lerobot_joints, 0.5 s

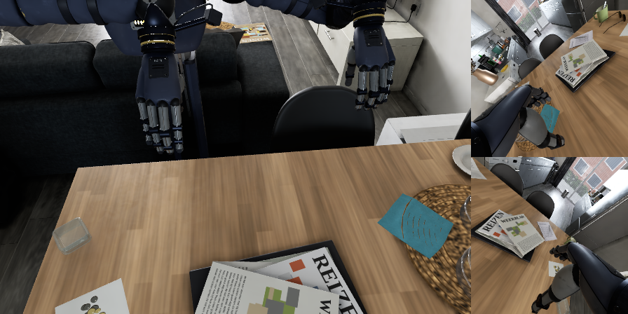R joints 104 7 -93 97 -114 88 -88, 516 81 334, 0 0 -100, 100 0 0, 96, tips 15 -12 123, 21 106 124, 4 106 125, -13 107 122, -28 104 102. L joints -14 67 41 119 72 -86 11, 421 469 315, 0 1 -100, -100 3 0, 77, tips 15 -1 124, 21 -92 126, 4 -94 125, -12 -95 122, -28 -95 107. Torso joints 723. Camera 985 172 722, -69 3 -72, 7 100 -3
{"right_j1.pos": 103.6, "right_j2.pos": 6.8, "right_j3.pos": -92.8, "right_j4.pos": 97.2, "right_j5.pos": -113.8, "right_j6.pos": 87.7, "right_j7.pos": -88.4, "right_grip.pos": 100, "right_thumb_x.pos": 14.9, "right_thumb_y.pos": -12.0, "right_thumb_z.pos": 123.1, "right_index_x.pos": 21.1, "right_index_y.pos": 105.6, "right_index_z.pos": 124.2, "right_middle_x.pos": 3.9, "right_middle_y.pos": 106.3, "right_middle_z.pos": 125.3, "right_ring_x.pos": -12.6, "right_ring_y.pos": 106.7, "right_ring_z.pos": 121.6, "right_little_x.pos": -28.2, "right_little_y.pos": 104.3, "right_little_z.pos": 102.2, "left_j1.pos": -13.8, "left_j2.pos": 67.0, "left_j3.pos": 40.9, "left_j4.pos": 118.9, "left_j5.pos": 71.9, "left_j6.pos": -86.3, "left_j7.pos": 11.0, "left_grip.pos": 81, "left_thumb_x.pos": 15.2, "left_thumb_y.pos": -0.7, "left_thumb_z.pos": 124.4, "left_index_x.pos": 21.0, "left_index_y.pos": -92.1, "left_index_z.pos": 125.6, "left_middle_x.pos": 4.0, "left_middle_y.pos": -94.3, "left_middle_z.pos": 125.3, "left_ring_x.pos": -12.5, "left_ring_y.pos": -94.7, "left_ring_z.pos": 121.6, "left_little_x.pos": -27.9, "left_little_y.pos": -95.4, "left_little_z.pos": 106.8, "t1.pos": 722.6}

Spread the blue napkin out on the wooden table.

{"right_j1.pos": 103.6, "right_j2.pos": 6.8, "right_j3.pos": -92.8, "right_j4.pos": 97.2, "right_j5.pos": -113.7, "right_j6.pos": 87.7, "right_j7.pos": -88.5, "right_grip.pos": 100, "right_thumb_x.pos": 14.9, "right_thumb_y.pos": -12.0, "right_thumb_z.pos": 123.1, "right_index_x.pos": 21.1, "right_index_y.pos": 105.6, "right_index_z.pos": 124.3, "right_middle_x.pos": 3.9, "right_middle_y.pos": 106.3, "right_middle_z.pos": 125.3, "right_ring_x.pos": -12.6, "right_ring_y.pos": 106.7, "right_ring_z.pos": 121.6, "right_little_x.pos": -28.2, "right_little_y.pos": 104.3, "right_little_z.pos": 102.2, "left_j1.pos": -10.0, "left_j2.pos": 68.4, "left_j3.pos": 23.0, "left_j4.pos": 102.9, "left_j5.pos": 70.4, "left_j6.pos": -68.3, "left_j7.pos": -4.4, "left_grip.pos": 35, "left_thumb_x.pos": 15.2, "left_thumb_y.pos": -22.6, "left_thumb_z.pos": 124.5, "left_index_x.pos": 21.0, "left_index_y.pos": -69.3, "left_index_z.pos": 125.7, "left_middle_x.pos": 4.1, "left_middle_y.pos": -70.5, "left_middle_z.pos": 125.4, "left_ring_x.pos": -12.5, "left_ring_y.pos": -70.8, "left_ring_z.pos": 121.6, "left_little_x.pos": -27.5, "left_little_y.pos": -73.4, "left_little_z.pos": 109.4, "t1.pos": 722.6}
